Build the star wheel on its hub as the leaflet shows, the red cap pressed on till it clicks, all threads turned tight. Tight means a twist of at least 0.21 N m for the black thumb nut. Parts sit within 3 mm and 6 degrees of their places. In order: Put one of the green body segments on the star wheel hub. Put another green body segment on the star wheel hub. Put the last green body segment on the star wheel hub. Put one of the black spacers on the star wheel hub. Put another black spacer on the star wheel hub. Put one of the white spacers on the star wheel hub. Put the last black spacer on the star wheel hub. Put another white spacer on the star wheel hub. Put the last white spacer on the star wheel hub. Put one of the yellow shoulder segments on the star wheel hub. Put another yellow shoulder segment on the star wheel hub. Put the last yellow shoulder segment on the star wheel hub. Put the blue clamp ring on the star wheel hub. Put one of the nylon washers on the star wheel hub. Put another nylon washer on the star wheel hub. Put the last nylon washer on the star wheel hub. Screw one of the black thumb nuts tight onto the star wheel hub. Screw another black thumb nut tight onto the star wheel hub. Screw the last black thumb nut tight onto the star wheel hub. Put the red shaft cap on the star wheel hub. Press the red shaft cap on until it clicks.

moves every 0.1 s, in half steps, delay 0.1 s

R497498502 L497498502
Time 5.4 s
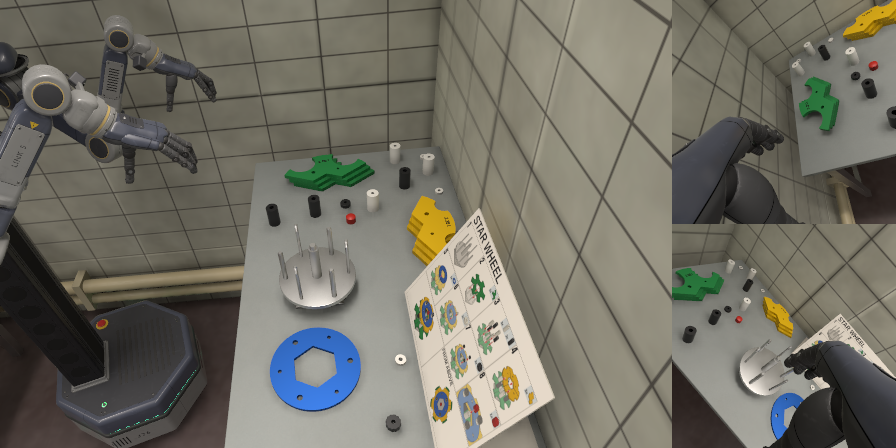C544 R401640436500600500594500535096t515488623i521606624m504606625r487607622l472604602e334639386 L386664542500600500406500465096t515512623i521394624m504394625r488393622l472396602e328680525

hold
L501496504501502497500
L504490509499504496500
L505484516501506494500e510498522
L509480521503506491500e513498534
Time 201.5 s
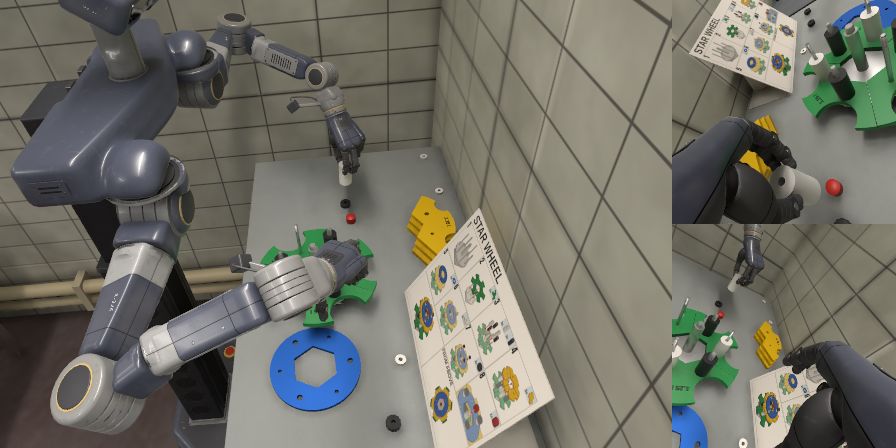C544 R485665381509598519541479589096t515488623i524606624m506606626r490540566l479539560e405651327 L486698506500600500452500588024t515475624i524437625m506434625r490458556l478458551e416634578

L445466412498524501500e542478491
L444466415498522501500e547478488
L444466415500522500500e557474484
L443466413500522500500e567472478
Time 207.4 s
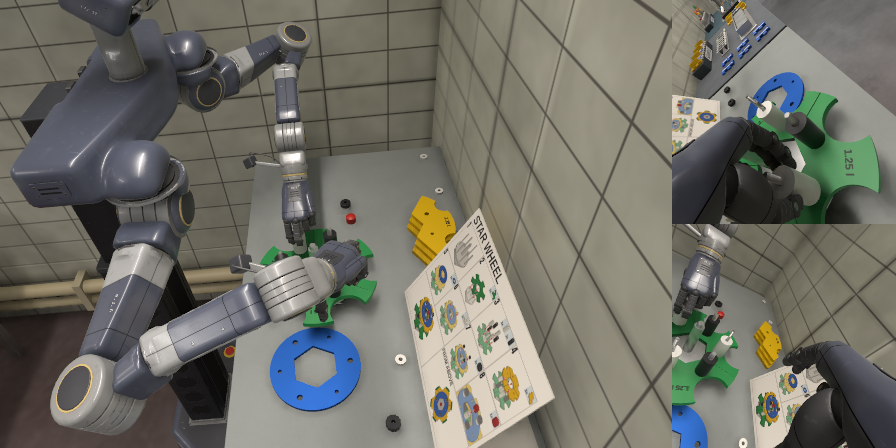C544 R485665381509598520541479589096t515488623i524606624m506606626r490540566l479539560e405651327 L457713459502600499495501600024t515475624i524437625m506434625r490458556l478458551e456637560

L498514501t501483495i499507498m500507497r500499500
L498508501t501486496i499505498m500506498
hold
Lt501487497
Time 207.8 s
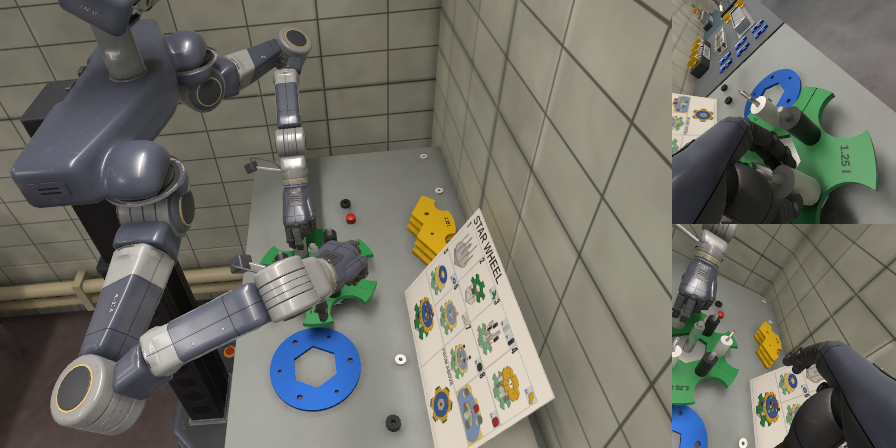C544 R485665381509598520541479589096t515488623i524606624m506606626r490540566l479539560e405651327 L457716459502600499495501600024t515475624i524436625m506434625r490457556l478458551e456640560

Li499506499
hold
hold
hold
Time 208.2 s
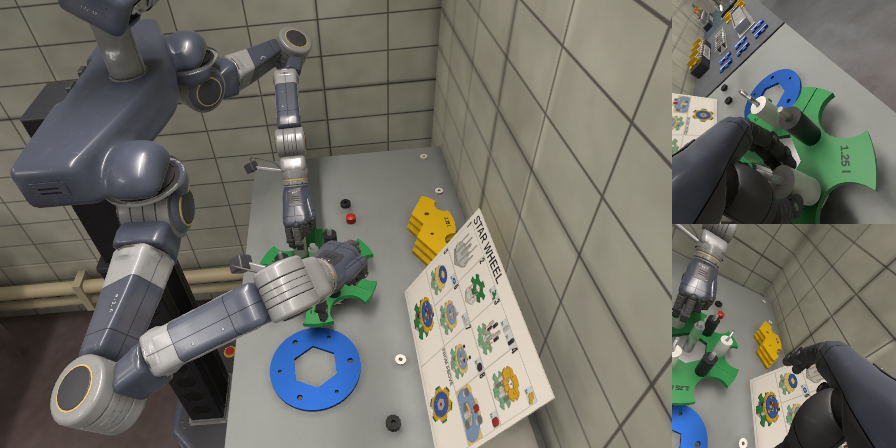C544 R485665381509598520541479589096t515488623i524606624m506606626r490540566l479539560e405651327 L457715459502600499495501600025t515475624i524436625m506434625r490457556l478458551e455640560

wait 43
Lt501491498i499504499m500504499
L498498501t500498500i500501500m500501500
Lt500501500i500499500m500499500
Lt500502500i500498500m500498500
L498498501t500503500i500496500m500496500
L498492501t500505500i500493500m500495500r500500501l500500501
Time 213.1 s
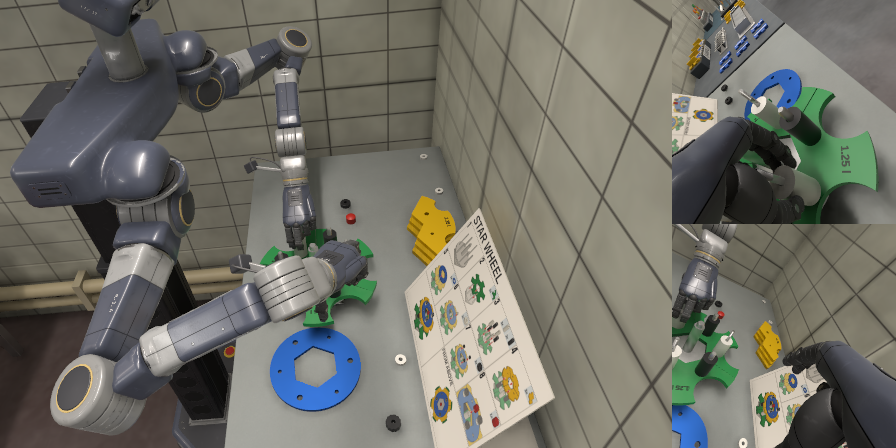C544 R485665381509598520541479589096t515488623i524606624m506606626r490540566l479539560e405651327 L457715459502600499495501600028t515477624i524435626m506432625r490457556l478458551e456640560

L497472502t500513500i500484500m500487500r500501502l500501501
L497450502500498500500t500520500i500478500m500480500r500502506l501502505e502454503
L501426504500486500500t500525500i500474500m500475500r500501504l500501503
L505408508500472500500t500521499i499481500m500478500l500501502
